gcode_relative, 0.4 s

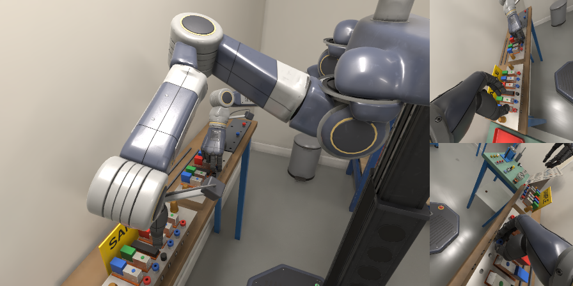R 399 -22 38, 1 -5 -100, -14 99 -5, 6, tips 14 34 124, 23 55 125, 6 57 125, -10 43 55, -22 42 51. L 368 395 179, 0 0 -100, -57 82 0, 27, tips 15 -26 124, 24 -67 125, 6 -67 125, -10 -40 66, -21 -39 59. Base. Camera 156 661 581, 30 -80 -52, -93 -36 2

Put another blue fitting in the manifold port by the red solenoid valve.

T1 G91 G1 X1.0 Y-0.4 Z1.0 A0.0 B0.0 C0.0 S7.5
T1 M100 (thumb) -0.4 -14.2 3.9
T1 M100 (index) 1.4 7.1 2.3
T1 M100 (middle) 0.6 6.6 2.8
T2 G91 G1 X0.0 Y0.0 Z0.0 A0.0 B0.0 C0.0 S27.1
